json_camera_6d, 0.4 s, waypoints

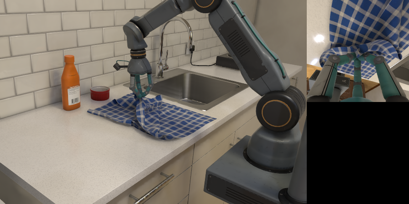R -48 -30 1192, 6 94 34, 65 -29 70, 0, tips 0 -10 145, 5 5 144, -5 2 142. Camera 1412, 5 -93 -36
{"arm": {"position": [-0.048, -0.030, 1.192], "rotation": [-0.755, -0.180, 0.631, 0.653, -0.294, 0.698], "gripper": 0.000, "thumb": [0.000, -0.010, 0.145], "index": [0.005, 0.005, 0.144], "middle": [-0.005, 0.002, 0.142]}}

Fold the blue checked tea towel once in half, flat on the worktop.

{"arm": {"position": [-0.004, -0.055, 1.188], "rotation": [-0.840, -0.361, 0.406, 0.496, -0.205, 0.844], "gripper": 0.000, "thumb": [0.000, -0.002, 0.140], "index": [-0.005, -0.003, 0.137], "middle": [0.003, -0.001, 0.137]}}
